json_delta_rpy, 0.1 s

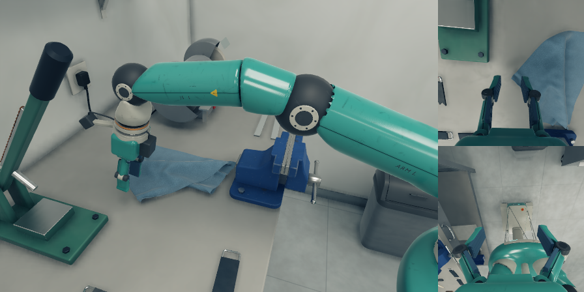R 500 76 1130, 0 0 -100, 0 -100 0, 96. L 22 849 984, -1 21 -98, 100 5 0, 40. Camera -375 518 1418, 78 24 -58, 31 -95 2

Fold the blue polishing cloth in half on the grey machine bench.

{"left": {"position": {"x": 3.3, "y": -1.4, "z": -12.7}, "rotation": {"roll": -0.8, "pitch": 0.1, "yaw": -0.4}}}
